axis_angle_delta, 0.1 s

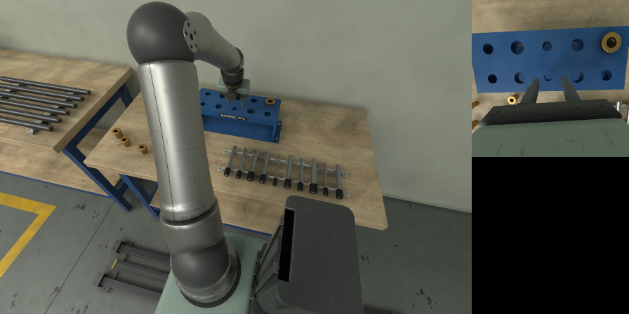R 114 -592 172, 1 -30 -95, -100 -6 0, 46. Base. Camera -50 78 728, 14 -58 -80, -97 -24 0

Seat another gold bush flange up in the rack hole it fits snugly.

position: 4.6 2.7 -0.3; rotation: 0.36 0.09 0.93 2.7
